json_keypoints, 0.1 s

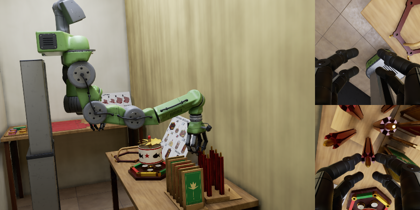R 593 -211 198, 0 0 -100, -92 -40 0, 20, tips 18 -16 147, 18 19 147, -18 16 146, -18 -15 147. L 223 592 200, -1 0 -100, 71 -71 0, 30, tips 18 23 147, 18 -23 147, -18 -23 147, -18 23 147. Base. Camera -19 -1558 642, 30 94 -14, 95 -31 -6
{"right": {"points": [593.1, -211.4, 318.1, 611.5, -203.4, 198.1, 575.0, -219.2, 198.1], "thumb": [18.5, -16.5, 147.1], "index": [18.4, 19.3, 147.2], "middle": [-18.4, 16.0, 146.4], "ring": [-18.4, -15.2, 146.8]}, "left": {"points": [223.4, 592.4, 320.4, 240.4, 574.2, 200.4, 205.1, 609.6, 200.4], "thumb": [18.4, 23.1, 146.9], "index": [18.4, -22.8, 146.6], "middle": [-18.4, -22.8, 146.6], "ring": [-18.4, 22.8, 146.6]}, "base": [0.0, 0.0, 0.000]}

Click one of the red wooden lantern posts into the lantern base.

{"right": {"points": [593.2, -211.4, 317.8, 612.0, -203.2, 197.9, 574.6, -219.4, 197.8], "thumb": [18.5, -18.5, 146.7], "index": [18.4, 18.0, 146.2], "middle": [-18.4, 11.0, 146.4], "ring": [-18.4, -10.2, 146.8]}, "left": {"points": [223.4, 592.4, 320.3, 240.4, 574.2, 200.3, 205.1, 609.7, 200.4], "thumb": [18.4, 23.0, 147.1], "index": [18.4, -23.2, 146.3], "middle": [-18.4, -23.2, 146.3], "ring": [-18.4, 23.2, 146.3]}, "base": [0.0, -0.1, 0.000]}
